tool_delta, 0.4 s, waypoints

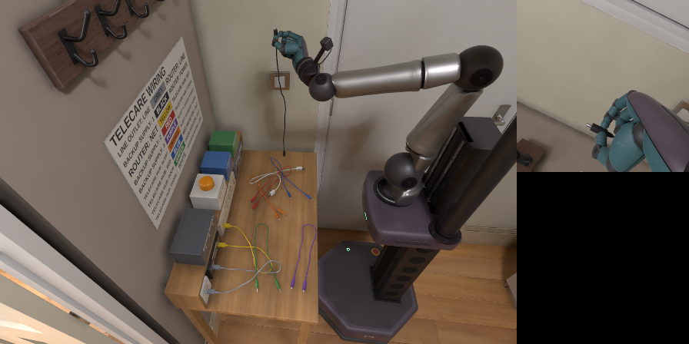R 24 359 894, -87 -28 41, 43 0 90, 1, tips 18 35 106, 18 56 108, 7 45 63, -10 43 56, -22 42 50. Base. Camera 1845, -5 73 68, 100 6 0

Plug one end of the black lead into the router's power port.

R511494497502501500499t500505498i501494497m500499500r500499500l500500500 B500500500
